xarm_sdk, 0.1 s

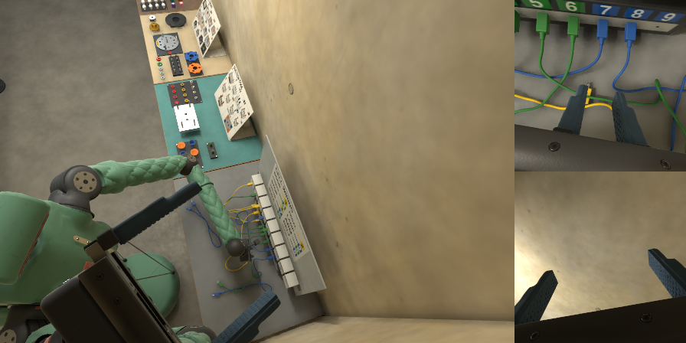R 634 -122 2211, 77 64 0, 59 -72 -36, 110. L 756 116 948, 41 6 -91, 15 -99 0, 31. Base. Camera 636 -172 2463, 9 45 -89, 100 -1 10
right.set_servo_cartesian([634.2, -122.0, 2211.0, -89.9, -68.8, -50.4])
right.set_gripper_position(850)
left.set_servo_cartesian([755.9, 115.8, 947.6, -179.7, -24.5, 8.2])
left.set_gripper_position(238)
base.move(0.0, 0.0, 0.0)

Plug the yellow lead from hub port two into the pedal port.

right.set_servo_cartesian([633.9, -120.2, 2211.3, -90.0, -68.8, -50.4])
left.set_servo_cartesian([722.4, 131.3, 935.7, -179.8, -20.4, 3.8])
base.move(0.1, 0.0, 0.0)
